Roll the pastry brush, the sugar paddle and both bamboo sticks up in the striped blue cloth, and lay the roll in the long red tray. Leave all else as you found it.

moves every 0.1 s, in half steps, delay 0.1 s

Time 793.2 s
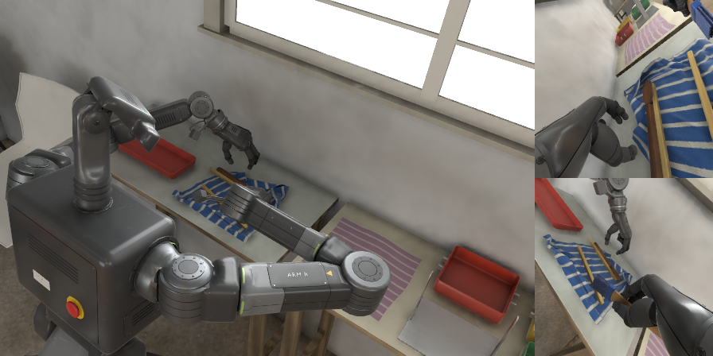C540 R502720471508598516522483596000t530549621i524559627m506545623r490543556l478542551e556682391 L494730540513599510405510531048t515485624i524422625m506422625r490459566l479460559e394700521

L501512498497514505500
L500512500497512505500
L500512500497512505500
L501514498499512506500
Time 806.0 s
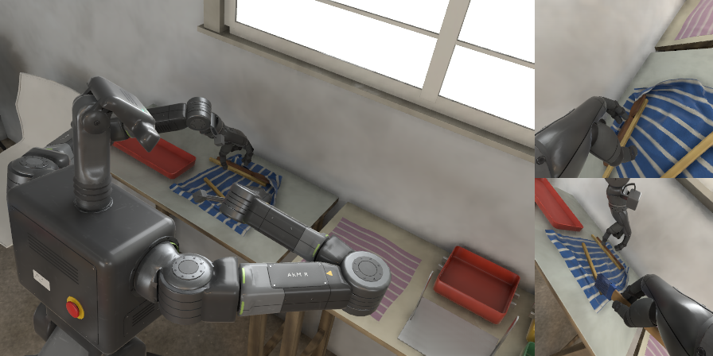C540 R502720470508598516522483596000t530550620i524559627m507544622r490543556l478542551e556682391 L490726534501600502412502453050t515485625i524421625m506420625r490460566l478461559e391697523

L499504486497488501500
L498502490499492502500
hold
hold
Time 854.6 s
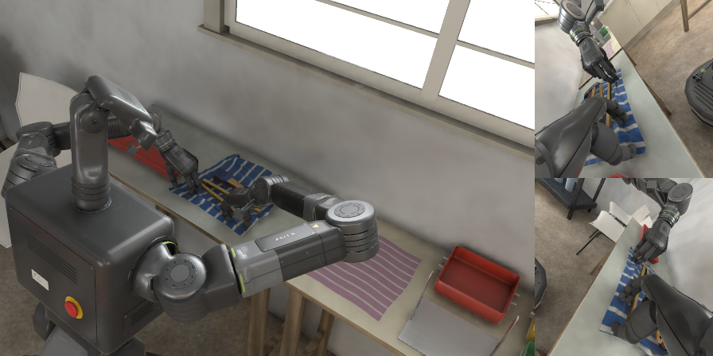C540 R494739486502600508425496566042t515518624i523575625m506575625r490540566l479539560e551662407 L452739518506600504414503551042t515482624i524425625m507425625r490459566l479461559e355702516

Rt501500500 L500506500
hold
Lt500499500
hold
Lt500499500
R498506499499498502500t500500501
hold
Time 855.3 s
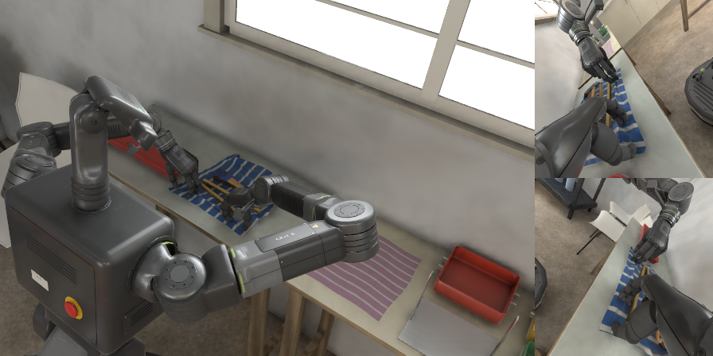C540 R494739486502600508425496566042t515518624i523575625m506575625r490540566l479539560e551663407 L452739518506600505414503551042t515482624i524425625m507425625r490459566l479461559e356702516

hold
Rt500503500i500498500m500497500 Lt500497500i500502500m500502500
R502506496t500506500i500495500m500495500 Lt500495500i500504500m500505500
Rm500495500 L499504497
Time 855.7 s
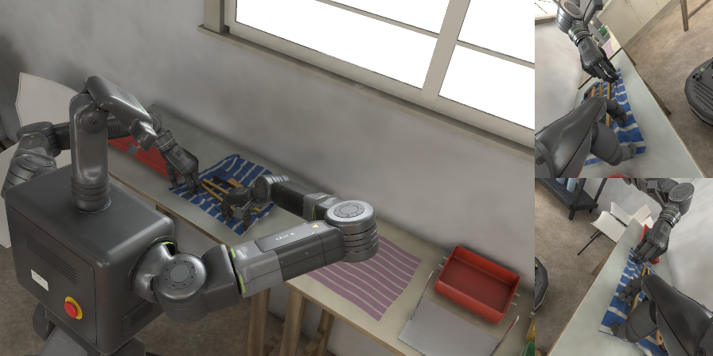C540 R494739486502600507424497565041t515518625i523574625m506573625r490540566l479539560e551663407 L452739518506600505414503551041t515482624i524426625m507426625r490459566l479461559e356702516

Ri500495500m500495500 Li500504500m500505500
R499504497t500506500i500495500m500495500 L501504498498500499500t500495500i500504500m500505500
Rt500506500i500495500m500495500 Lt500495500i500504500m500505500
Rt501507500i500495500m500495500 Lt500494500i500504500m500505500
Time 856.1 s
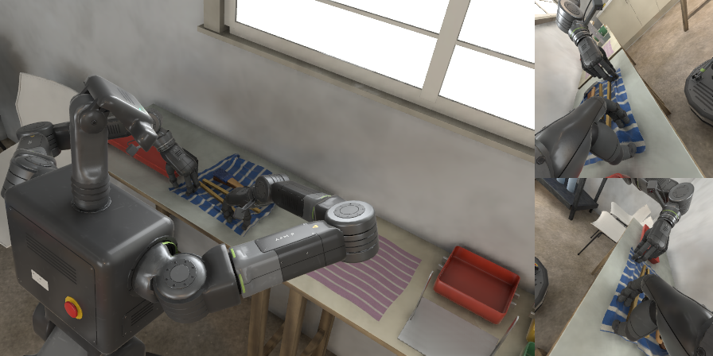C540 R494739486502600507424497565030t514522625i523567625m506567625r490540566l479539560e551663407 L452739518506600505414503551034t515481625i524431625m507433625r490459566l479461559e356702516

Rt501507500i500495500m500495500 Lt500494500i500504500m500505500
Rt501507499i500495500m500495500 Lt500493499i500504500m500505500
R499506497t501507499i500495500m500495500 L499504497t500493499i500504500m500505500
Rt501506500i500495500m500495500 Lt500493499i500504500m500505500
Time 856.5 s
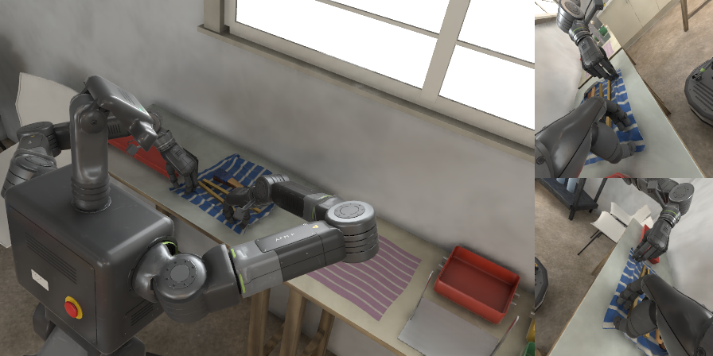C540 R494739486502600508424496565017t514529625i523561625m506561626r490540566l479539560e551663407 L452739518506600505414503551025t515478625i524436625m507439625r490459566l479461559e356702516

Ri500495500m500495500 Lt500494500i500504500m500505500
Rt501505500i500495500m500494500 Li500504500m500505500
Rt501507500i500495500m500494500 Lt501494500i500504500m500505500
Rt501507500i500494500m500494500 Lt501493500i500505500m500505500
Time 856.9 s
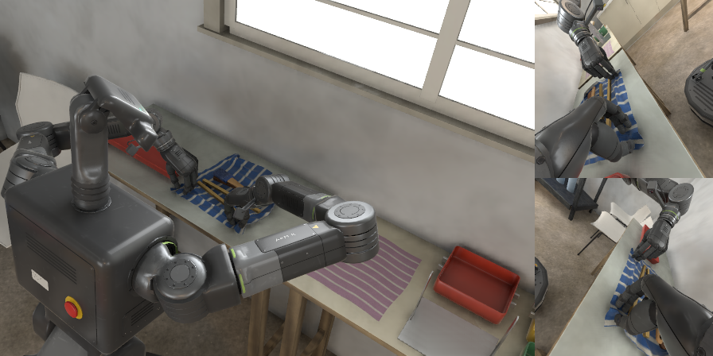C540 R494739486502600508424496565007t514533625i524555626m506554626r490540566l479539560e551663407 L452739518506600504414503551017t514475625i524441625m507445625r490459566l479461559e356702516

Rt501507499i500494499m500494499 Lt501492500i500505500m500505500
Rt501508499i500494498 Lt501492500i500505500m500505500
Rt501508500i500496499 Lt501491499i500505500m500505500
Rt501504499i499500500m500498499 Lt501490499i500505500
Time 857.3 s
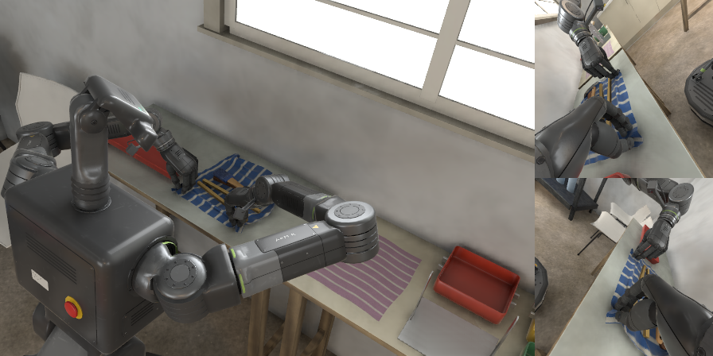C540 R494739486502600508424496565000t514538625i524549625m506549626r490540566l479539560e551663407 L452739518506600505414503551006t514470625i524447626m507451626r490459566l479461559e356702516

Rt501509497i499497499m500495498r500500499l500501499 Lt501491499i500505499
Rt501514495i498493498m499493497r500500497l500500497 Lt501492500i500504499
R501506498t502515495m499493497 Lt501492499
Rr500500497l501500497 L502504496t500490499
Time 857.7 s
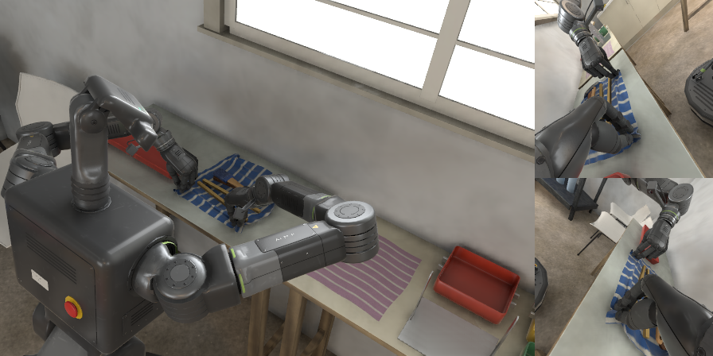C540 R494739486501600508424496565000t514538626i524548625m506548626r490540564l479539558e551663407 L452739518506600504414503551000t515464626i524452625m507453626r490459566l479461559e356702516

Rr500500497 Lt500489498
Rl501501498
Rr500500497l500500498 Lt501491497i498504499m499503498
Rl500500498 Lt501487496i498506498m499505497r500500498l500500498
Rr500501497l500500498 Lt502484494i497507497m499506496r500500497
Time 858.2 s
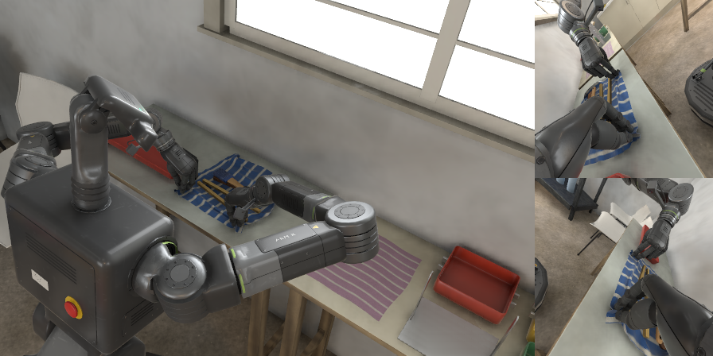C540 R494739486501600508424496565000t515538625i524549625m506548626r490540560l479539554e551663407 L452739518506600504414503551000t514462626i524451625m507452626r490459566l479461559e356702516

Rt502520493i497492497m499492496l500501498 Lt502479492i497509496m499508495l501500497
Rt503524491i496490496m499490494 Lt503474490i496510496m498510495r500500497
R499504497t503524490r499501499l500501499 Lr500500497l501500497
Rl500501499
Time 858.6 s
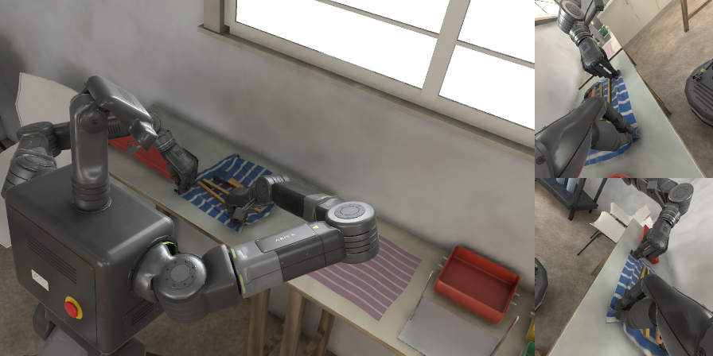C540 R494739486501600508424496565000t515539625i524548625m504544624r490541557l479540552e551663407 L452739518506600504414503551000t514463626i524453625m507454625r490459562l480461556e356702516

R501498498r500501499 L498498499m498508495r500500497l500500498
R502492496r500501499l500501499 L498492499l500500498
R502484496 L500484500r500499497
R503476495t503522491m501496498r500501499 L501476498i496511495l500499498
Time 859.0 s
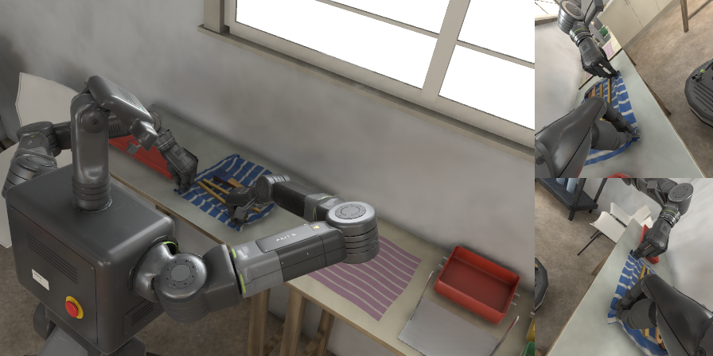C540 R495738486501600508424496565000t514541625i523549625m504541622r490542556l478542551e551663407 L452739518506600504414503551000t514461625i524452625m507455625r490460559l479461553e356702516

R505472498 L501472498r500499498
R508470502 L504472500l500499499
R510472503 L505472503r500499499l500499499
R510474503i497489495 L505474507
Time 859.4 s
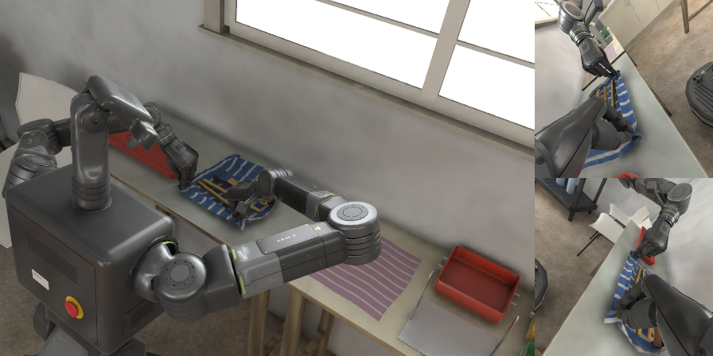C540 R496733486501600508424496565000t515541625i524549625m505542623r490543556l478542551e551662405 L453734519506600504414503551000t514460625i522451625m507455625r490459557l479460552e356700517

R508480502 L502480505r499499499l500499500
Lr499499499l500499500
hold
hold
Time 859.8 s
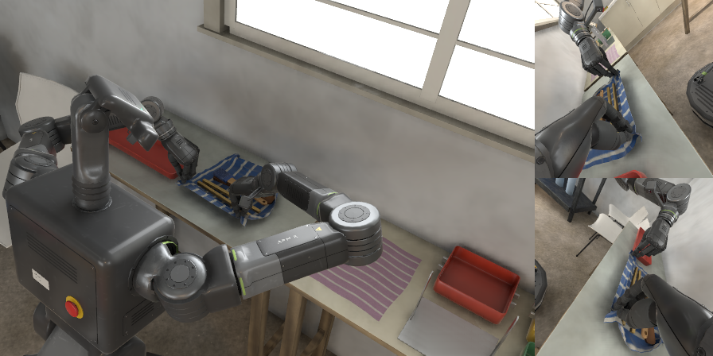C540 R497730487501600508424496565000t515543624i525549625m505543623r490543556l478542551e552661404 L453731520506600504414503551000t514460625i522451625m507455625r490457556l478458551e357699517

L501498498
hold
hold
R500500500
hold
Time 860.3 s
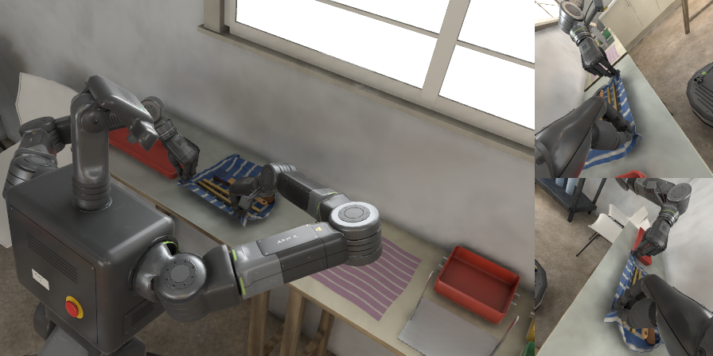C540 R497730487501600508424496565000t515543624i525549625m505543623r490543556l478542551e552661404 L453731520506600504414503551000t514460625i522451625m507455625r490457556l478458551e358699517

hold
R499498497
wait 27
R500496500 L500496500
R502494501 L504494502499500502500
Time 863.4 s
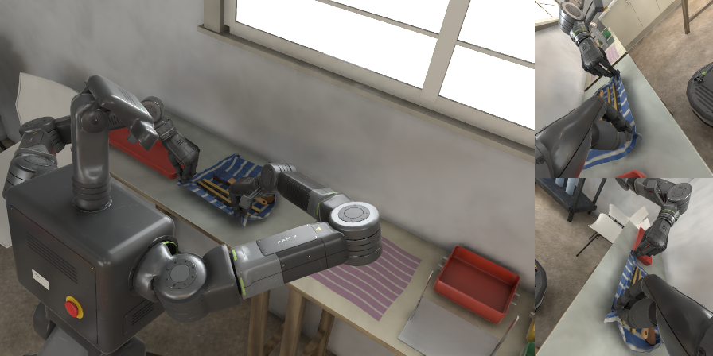C540 R497731487501600508424496565000t515543624i525549625m505543623r490543556l478542551e552661404 L453731520506600504414503551000t514460625i522451625m507455625r490457556l478458551e358699517

R505490503499500502500 L505490503
R509488505496502503500 L507486504496500503500
R511484508495502504500 L507482508496500503500
R513480509496500503500 L510478510494500503500
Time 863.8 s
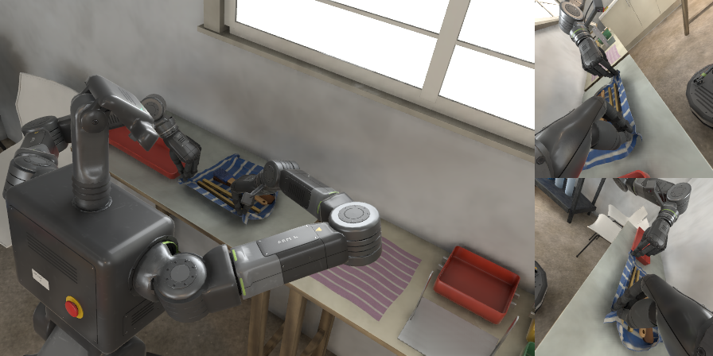C540 R498729488500600506425496566000t515543624i525549625m505543623r490543556l478542551e552662404 L454729521505600502414503551000t514460625i522451625m507455625r490457556l478458551e359699518

R516478513495500504500 L512478511494500503500
R518478514494500503500 L515478510494500503500
R518480514494500503500 L516480513495500504500
R518480514494500503500 L516480513495500504500
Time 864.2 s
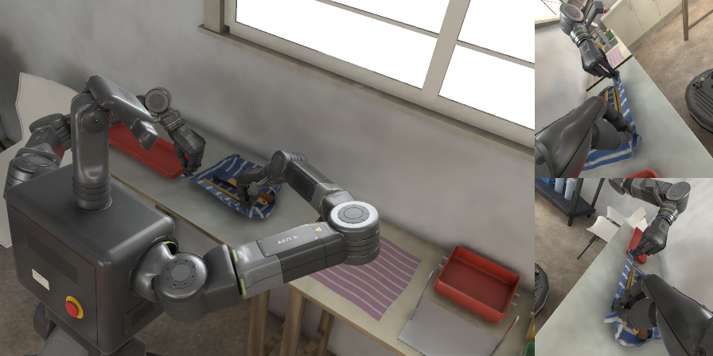C540 R501725491498600502425497566000t515543624i525549625m505543623r490543556l478542551e551662405 L457725523503600498414503551000t514460625i522451625m507455625r490457556l478458551e364698520

R518480514495500504500e494498515 L515480515495500504500
R517482516494500506500 L517480516494500503500
R518482517494500503500 L517482518493500505500
R518486517494500503500 L518484517
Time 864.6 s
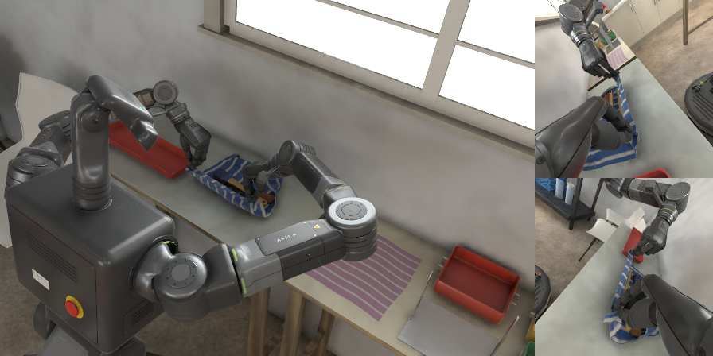C540 R505722494494600498425497566000t515543624i525549625m505543623r490543556l478542551e550662408 L460722526500600494414503551000t514460625i522451625m507455625r490457556l478458551e370696522

R517486518494500503500 L518486517495500504500
R517490516495500504500 L517488516495500504500
R516490513495500504500 L515492515495500504500
R513492509i495490496 L512492511
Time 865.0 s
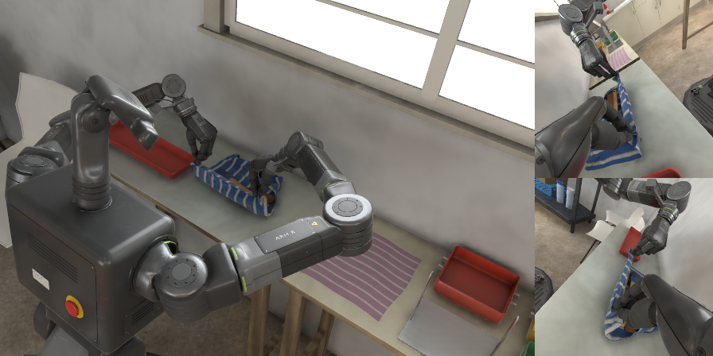C540 R508720498491599494425497566000t514543624i525549625m505543623r490543556l478542551e549663411 L464719530497599490414502551000t514460625i522451625m507455625r490457556l478458551e377695523

R508492506497500501500 L508494506499498502500
R505494503 L505494503
L502496501499500502500
hold
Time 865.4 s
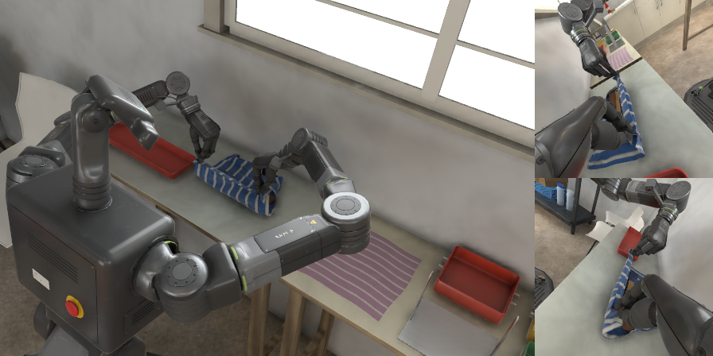C540 R510719499491599492425498566000t514543624i524549625m505543623r490543556l478542551e548664413 L465719532496599489414502550000t514460625i522451625m507455625r490457556l478458551e380694523

hold
hold
R500496500499500502500 L502496501
R503494504 L503496504498500499500
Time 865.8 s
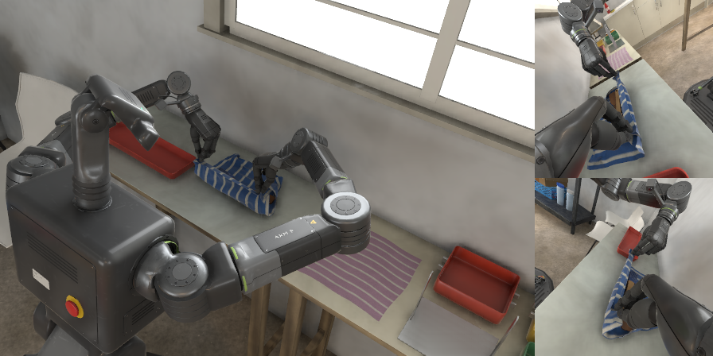C540 R510719499491599492425498566000t514543624i523549625m505543623r490543556l478542551e548664413 L465719532495599488414502551000t514460625i522451625m507455625r490457556l478458551e381694523

R505492507498500504500 L507494508497500501500
R508492511496500503500 L508492511497500501500
R510490515496500503500 L512490515496500503500
R514490516496500503500 L513490518495500502500
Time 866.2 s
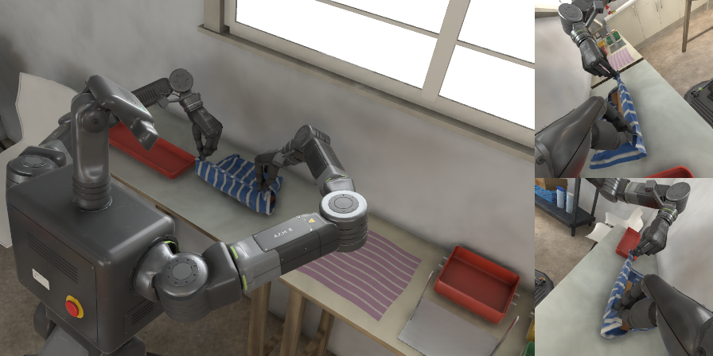C540 R511718501489599491425498566000t514543624i523549625m505543623r490543556l478542551e548664415 L467718534495599487414502551000t514460625i522451625m507455625r490457556l478458551e383693523

R515492519495500504500 L517492520495500504500
R517498520494500503500e483504532 L517496520496500503500
R517502523e482504534 L517504520496500503500
R519506524496500503500e482510534 L517508520496500503500
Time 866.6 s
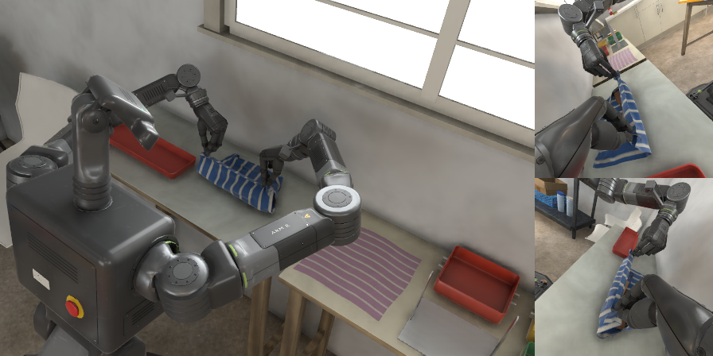C540 R514717505486598487425498566000t514543624i523549625m505543623r490543556l478542551e545665420 L470717538493598483414502551000t514460625i522451625m507455625r490457556l478458551e390691524

R517508523 L517510520
R517512520496500503500 L515512519499500502500
R514512516 L513512518
R511518513 L512514515
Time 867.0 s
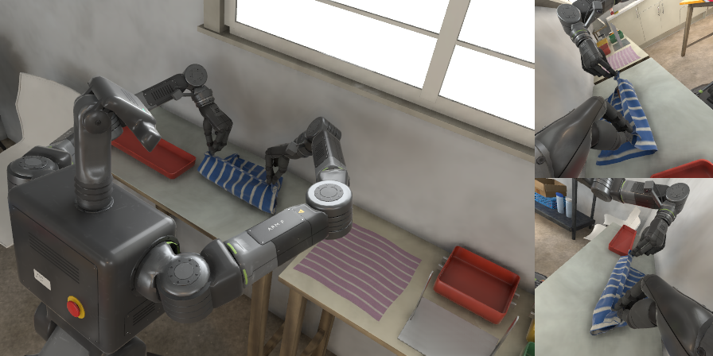C540 R518719510484598485425498566000t514543624i523549625m505543623r490543556l478542551e542668426 L473720543491598481414502551000t514460625i522451625m507455625r490457556l478458551e396690524

R511522513 L512518515
R510522515 L512520515
R510522515 L510522515
R509522514 L508522511
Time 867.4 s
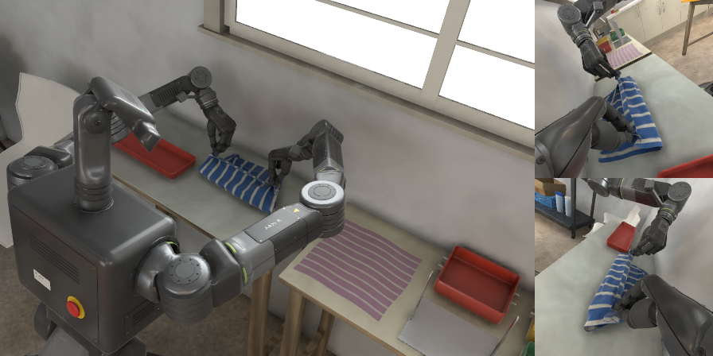C540 R520724513484598485425498566000t514543624i523549625m505543623r490543556l478542551e539671430 L476724546491598481414502551000t514460625i522451625m507455625r490457556l478458551e402690523

R506522510 L507524508
R505522507 L503524506
R504520505 L504520505
R505516503 L503516504500500500500
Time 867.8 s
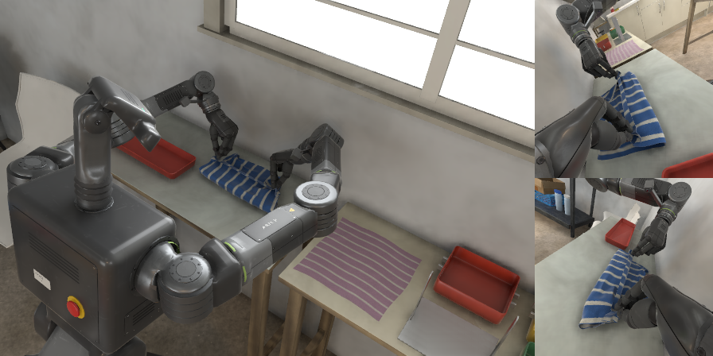C540 R522729516484598485425498566000t514543624i523549625m505543623r490543556l478542551e536675434 L477729548491598481414502551000t514460625i522451625m507455625r490457556l478458551e405691522

R502512501 L502510501
R500506500 L501506498
hold
R501498498
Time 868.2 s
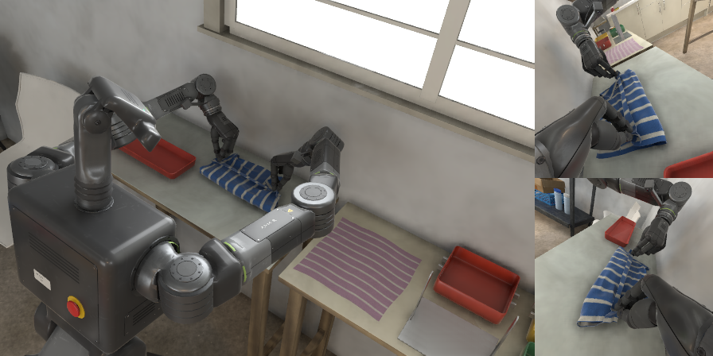C540 R522731517484598485425498566000t514543624i523549625m505543623r490543556l478542551e535677435 L478731549491598481414502551000t514460625i522451625m507455625r490457556l478458551e407691521

hold
hold
hold
hold
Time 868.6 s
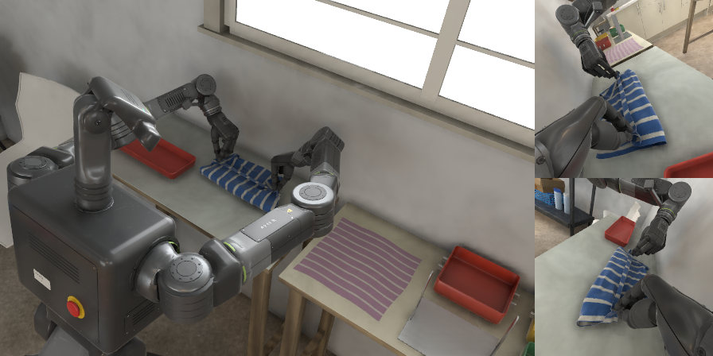C540 R522731517484598485425498566000t514543624i523549625m505543623r490543556l478542551e535677435 L478731549491598481414502551000t514460625i522451625m507455625r490457556l478458551e407691521

hold
R497496496
hold
hold
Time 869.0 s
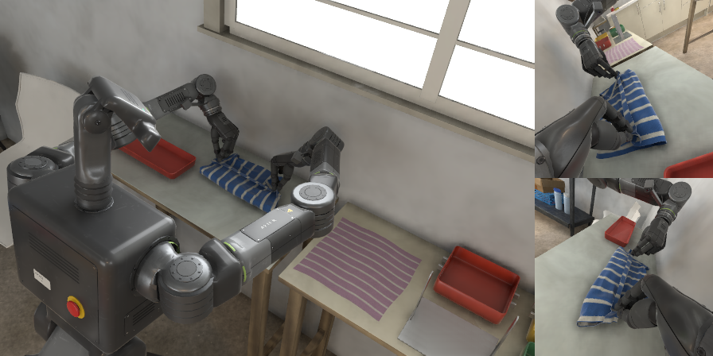C540 R522731517484598485425498566000t514543624i523549625m505543623r490543556l478542551e535677435 L478731549491598481414502551000t514460625i522451625m507455625r490457556l478458551e407691521

hold
hold
hold
R499500497 L499500497
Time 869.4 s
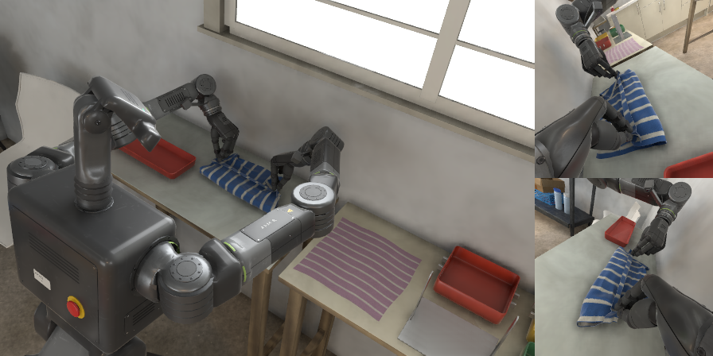C540 R522731517484598485425498566000t514543624i523549625m505543623r490543556l478542551e535677435 L478731549491598481414502551000t514460625i522451625m507455625r490457556l478458551e407691521

R501504498503500499500 L499504497
R503510499504500497500 L501510498503500499500
R504514500505500496500 L502512501504500497500e503498499
R502516501505500496500 L501514503506500497500
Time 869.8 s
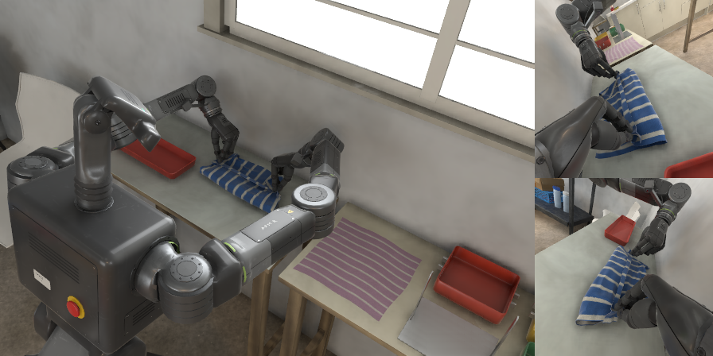C540 R523732517486598486425498566000t514543624i523549625m505543623r490543556l478542551e535677435 L478733549491598482414502551000t514460625i522451625m507455625r490457556l478458551e407692521

R502516501505500496500 L501514503
R502514501504498497500 L500514500504502497500
R503508499 L501508498
R501504498503500499500 L501502498
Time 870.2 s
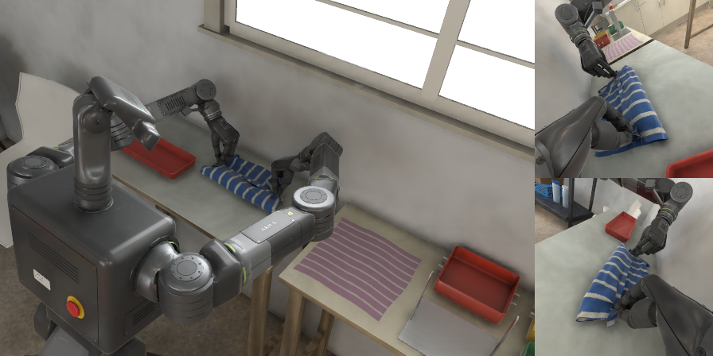C540 R523736518488599489425498566000t514543624i523549625m505543623r490543556l478542551e535679434 L478736550493599485414502552000t514460625i522451625m507455625r490457556l478458551e407692521

hold
hold
hold
hold
